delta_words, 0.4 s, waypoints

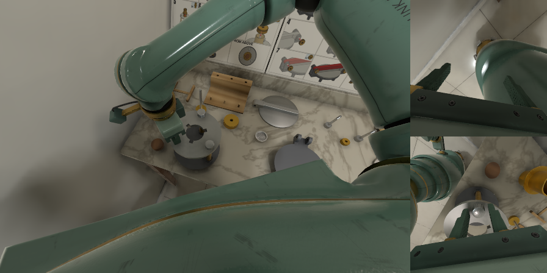R -90 387 197, 2 100 2, -51 -1 86, 38. L -240 883 -73, 0 100 0, 97 0 26, 110. Base. Head -15 64. Camera 1351, 0 90 44, 100 0 0

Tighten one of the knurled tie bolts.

R left 1 near 1 tipaway 0 close 4 B500500500 E500500
